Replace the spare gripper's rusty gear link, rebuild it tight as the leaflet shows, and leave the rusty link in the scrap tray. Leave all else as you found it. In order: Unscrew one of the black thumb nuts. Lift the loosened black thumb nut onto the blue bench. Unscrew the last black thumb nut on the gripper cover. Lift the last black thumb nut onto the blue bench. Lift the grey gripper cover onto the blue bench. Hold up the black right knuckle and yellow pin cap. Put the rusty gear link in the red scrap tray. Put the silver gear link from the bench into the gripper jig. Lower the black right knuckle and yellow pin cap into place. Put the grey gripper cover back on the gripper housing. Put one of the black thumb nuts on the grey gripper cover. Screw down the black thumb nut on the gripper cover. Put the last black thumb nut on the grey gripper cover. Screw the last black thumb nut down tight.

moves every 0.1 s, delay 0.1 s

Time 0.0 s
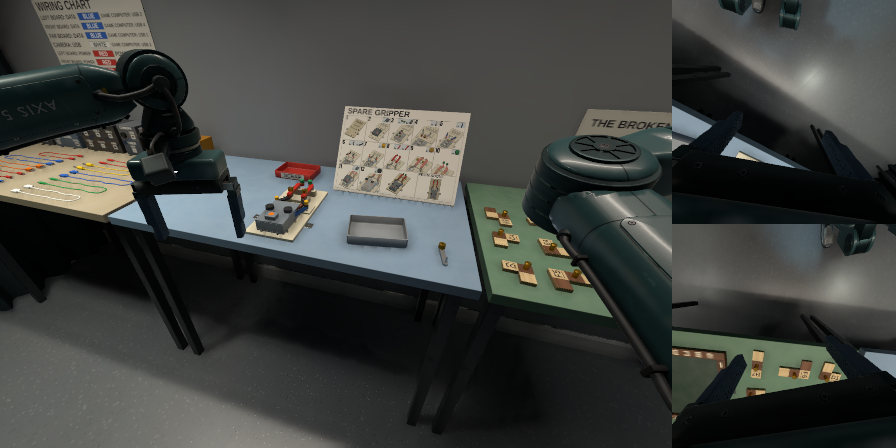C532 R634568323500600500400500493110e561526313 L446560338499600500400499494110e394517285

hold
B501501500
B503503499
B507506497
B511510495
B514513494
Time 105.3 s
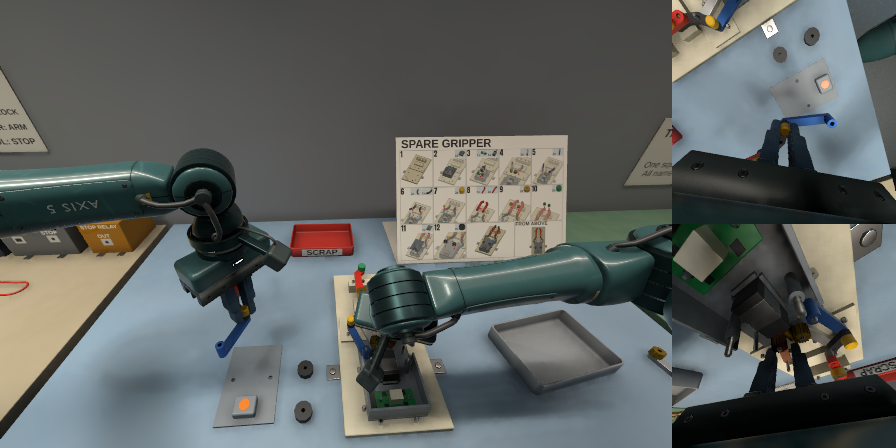C532 R525603328516586548404501529021e591547305 L464583318500600500439500421012e395527289

hold
hold
R500499500
R500497500
R500493500
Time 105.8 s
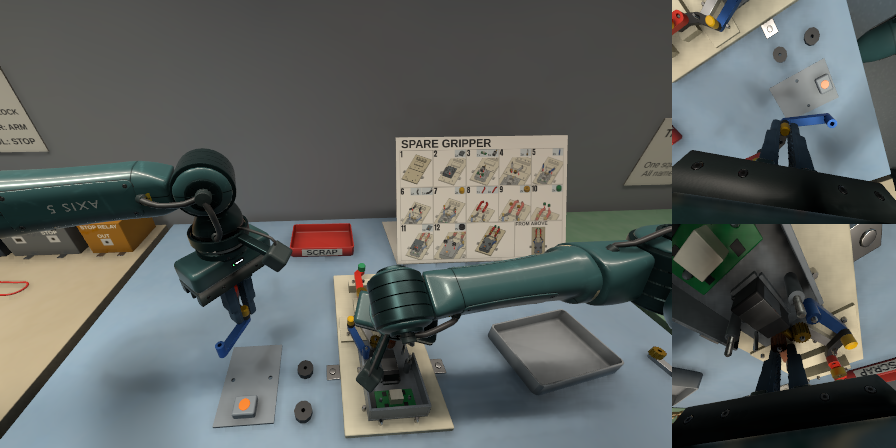C532 R525602328516586548404501529010e591547305 L464583318500600500439500421012e395527289

R500490500
R500486500
R500483500
R500482500
R500484500
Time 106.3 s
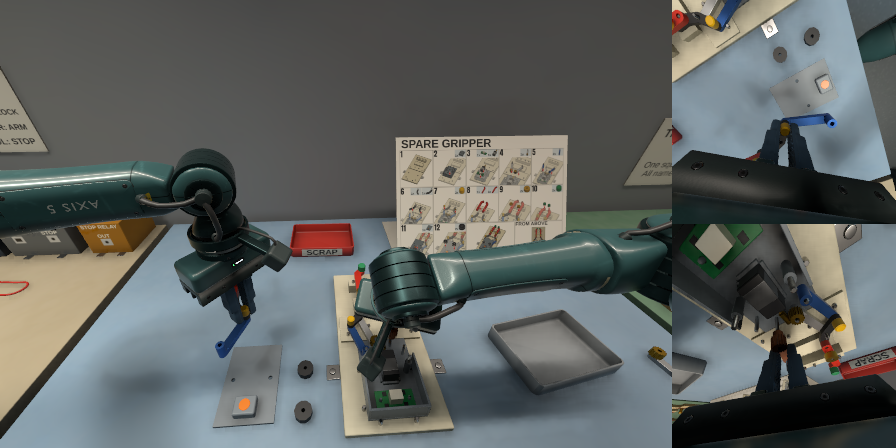C532 R525595328515586548404501529010e592544306 L464583318500600500439500421012e395527289

R500490500
R500495500
hold
R500500500
hold
R499498502
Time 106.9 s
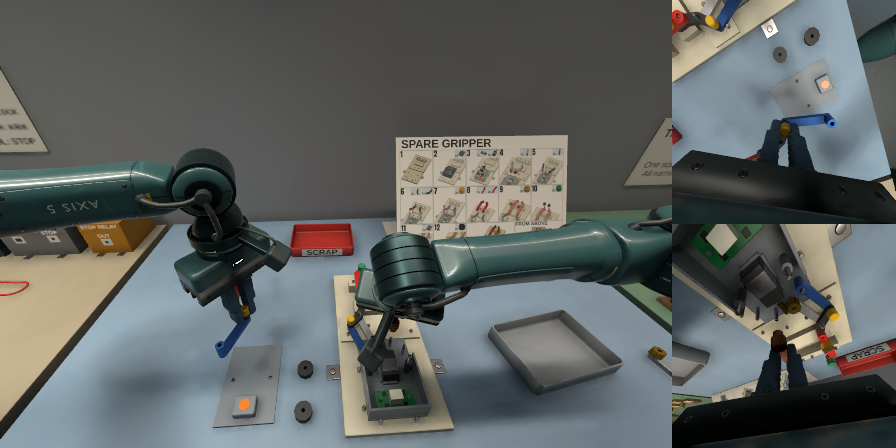C532 R525591328516586548404501529010e592542306 L464583318500600500439500421012e395527289

R498494505501499500500
R495492513501497500500
R491492524500495500500
R486494535500493500500
R482497543500491501500
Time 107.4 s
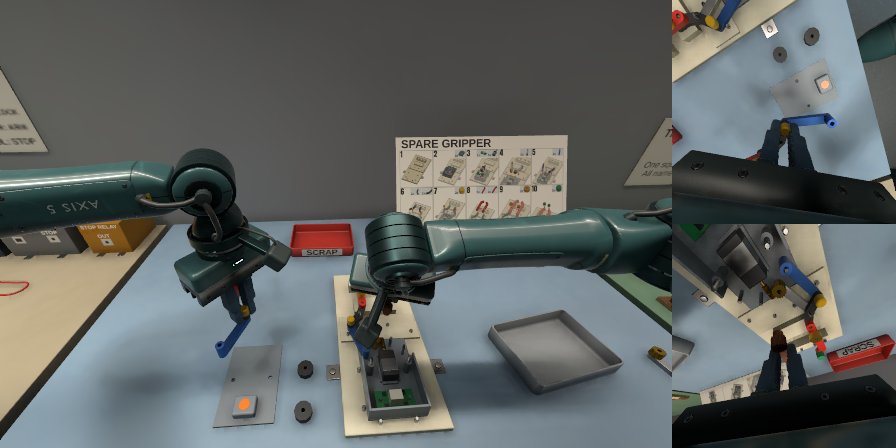C532 R523589334514586549403501525010e590540306 L464583318500600500439500421012e395527289

R479499549500488501500
R479499551500485500500
R478499553500484500500
R478500552501484500500
R478500552501484500500
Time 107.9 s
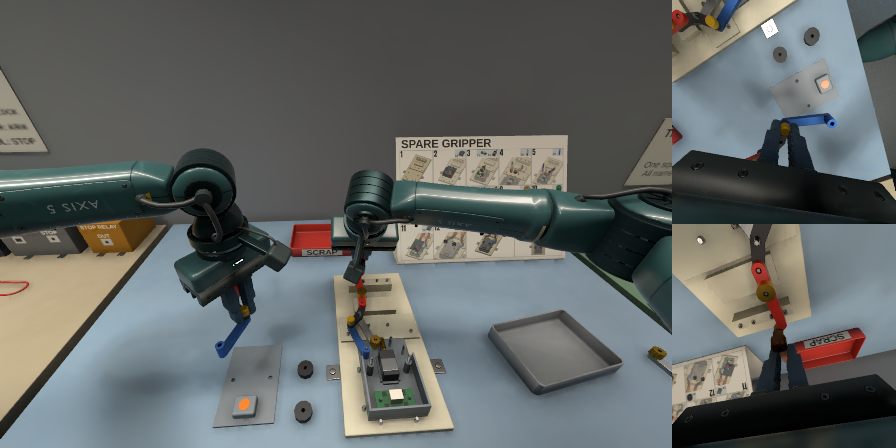C532 R510588363501587549400501499010e582539310 L464583318500600500439500421012e395527289

R479500552500484500500
R479501552500485501500
R479505550501488501500
R482510543501491500500
R486516534501493500500
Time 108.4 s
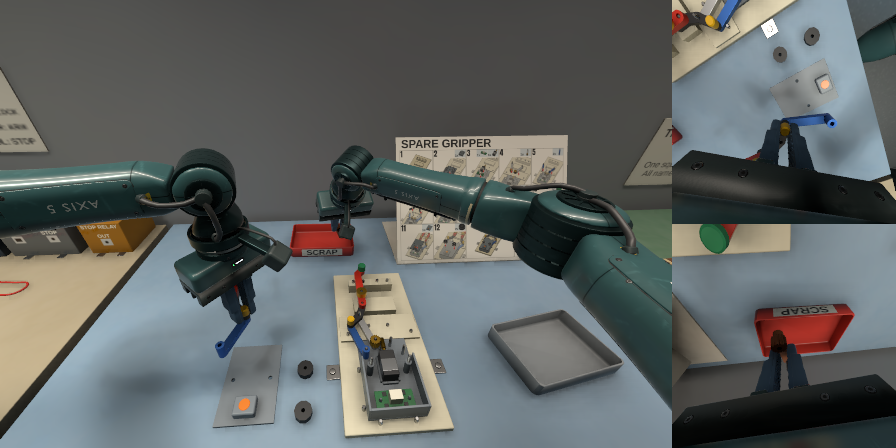C532 R499589390488587547404501474010e564541313 L464583318500600500439500421012e395527289

R491517522501495500500
R495513512
R498507504500499500500
hold
R500501500
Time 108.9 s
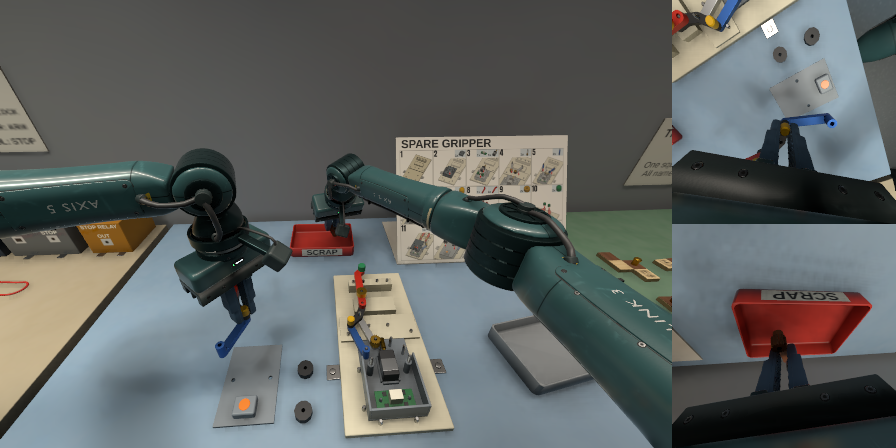C532 R495595398485587547405501467010e550545313 L464583318500600500439500421012e395527289

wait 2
R500500499
R500502498500501500500
R501505498
R500509499
R500512500
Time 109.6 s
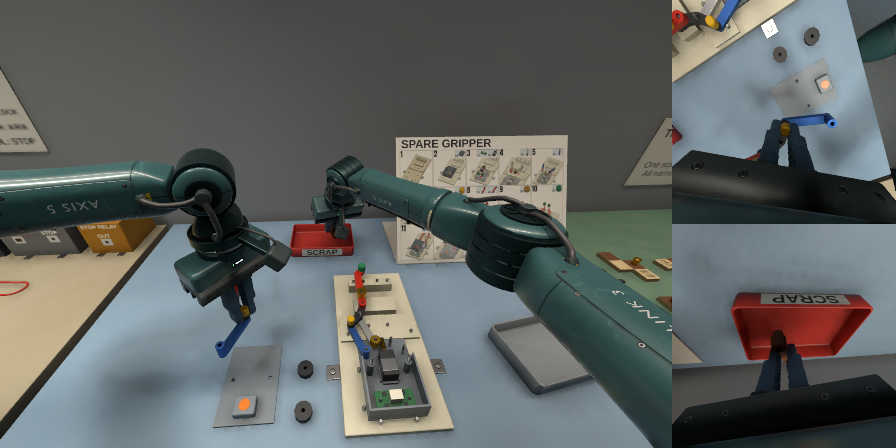C532 R495597398486587547405501468010e551546313 L464583318500600500439500421012e395527289

R500515500
R500515500
R500512500
R500508500
R500505500
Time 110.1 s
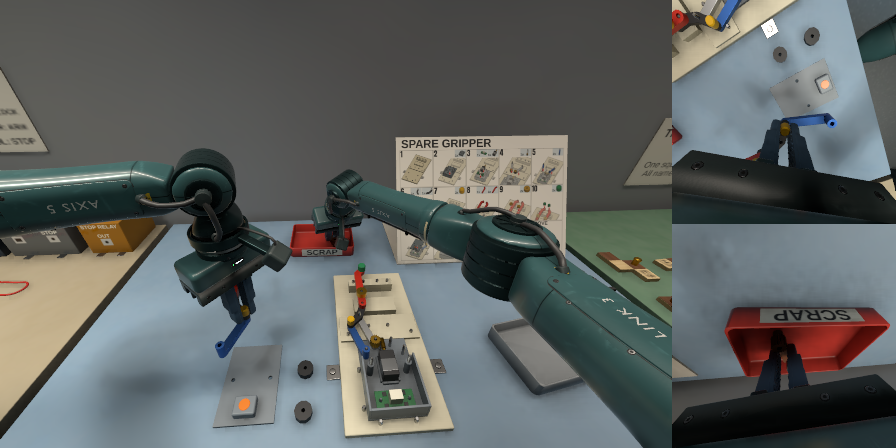C532 R495604398486587547405501468010e550550313 L464583318500600500439500421012e395527289

hold
hold
R500500499500500500510
hold
R500500500
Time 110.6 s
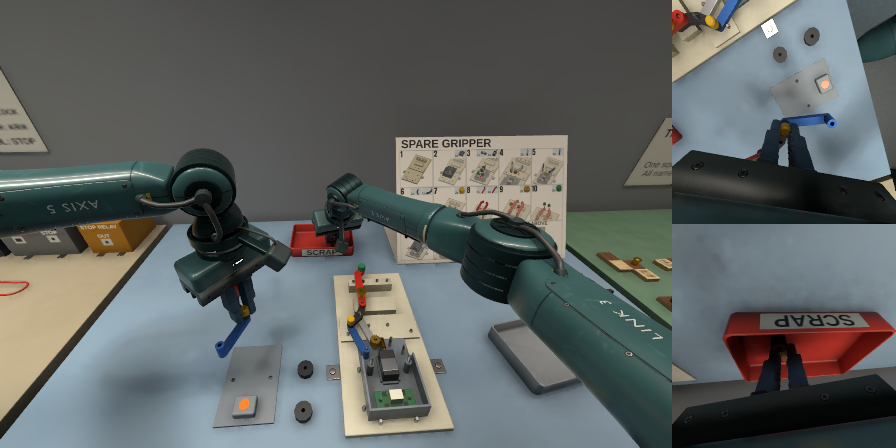C532 R495605398486587547405501468013e550550313 L464583318500600500439500421012e395527289

hold
hold
R500495500
R500489500
R500479500
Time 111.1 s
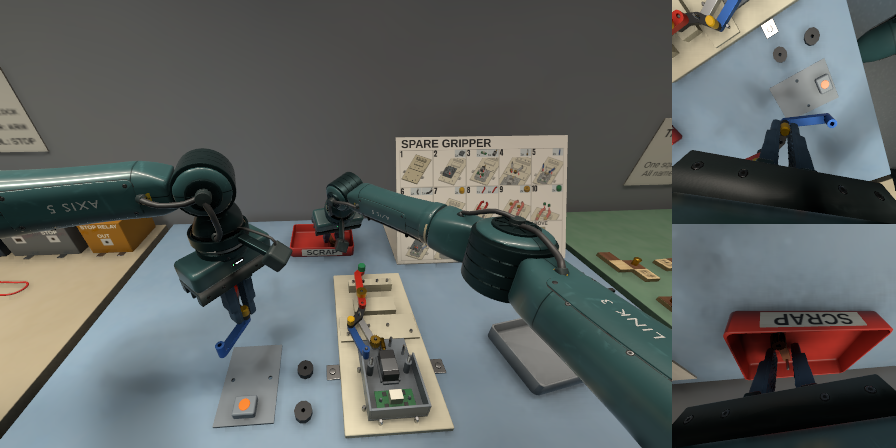C532 R495604398486587547405501468020e550550313 L464583318500600500439500421012e395527289

R501473499500501500500
R504476494499505500500
R509483486498510499500
R517492475497519499500
R526497465495527500500
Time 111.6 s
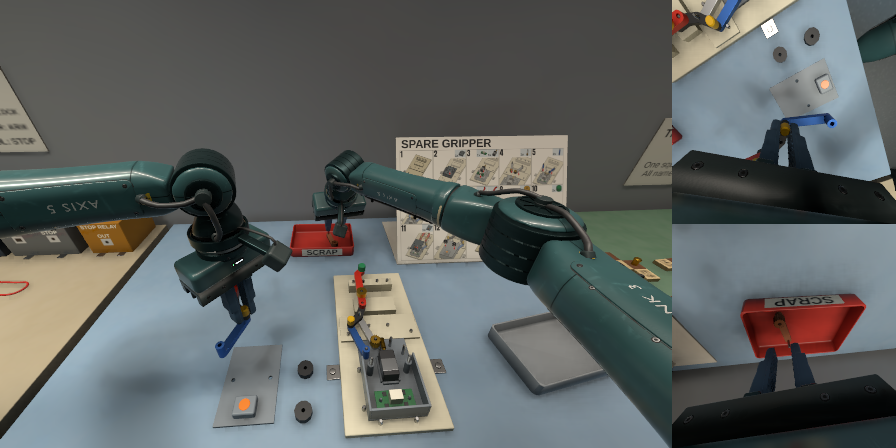C532 R498593393492588547402502479020e555543314 L464583318500600500439500421012e395527289

R534500458494531501500
R539501454494533501500
R543500454494534501500
R545501456494534502500
R546501459494534502500e534505490
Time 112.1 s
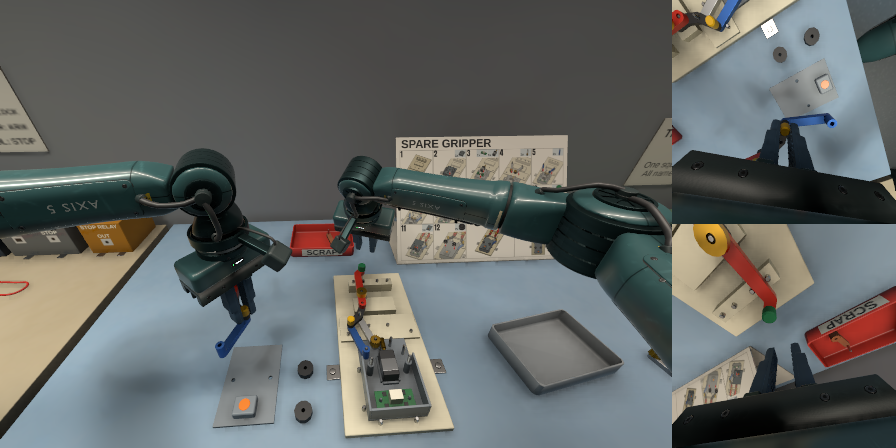C532 R518592370515592537408500538020e573540312 L464583318500600500439500421012e395527289

R547501460494534503500
R549501461495534504500
R550500464495534504500
R551501465496534504500
R553501466497534505500
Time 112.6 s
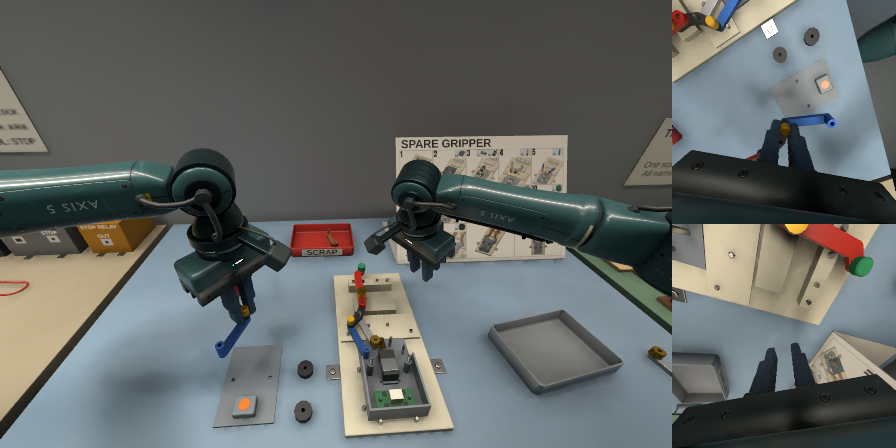C532 R545592350525596515449500586020e594542304 L464583318500600500439500421012e395527289

R554501469497533505500
R555500470498534505500
R556501471499534506500
R555500474500533506500
R556500475500534505500
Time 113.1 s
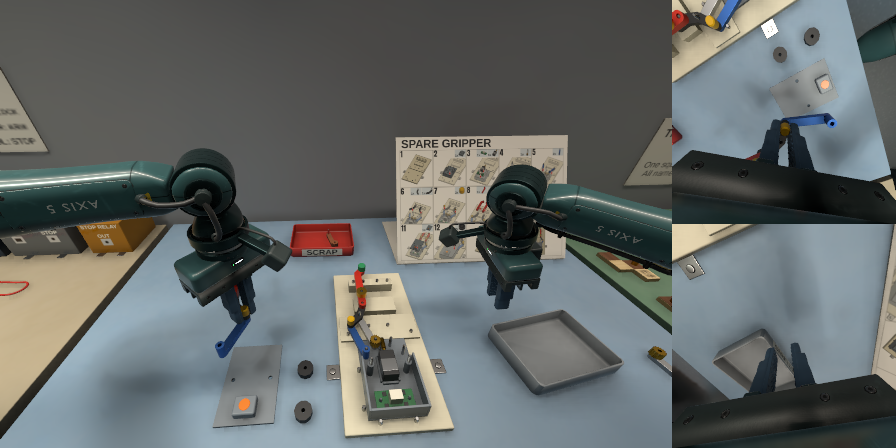C532 R575593333519598499510499600020e617544285 L464583318500600500439500421012e395527289

R557500475501534505500
R556500477502532505500
R559500478502533504500
R558500480503533504500
R558500481504533503500
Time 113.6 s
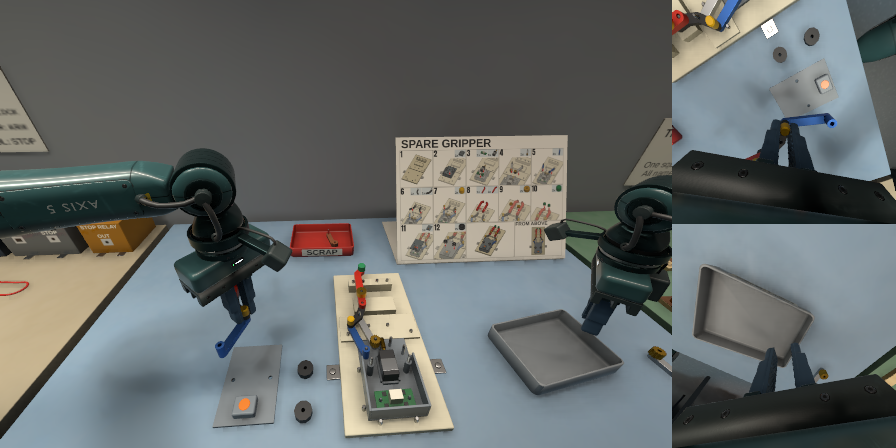C532 R607593321507600494567500574020e632542257 L464583318500600500439500421012e395527289

R555500483504533502500
R552501484504532502500
R540507489504524502500
R527514493503517500500
R514515496501509500500 L500500500
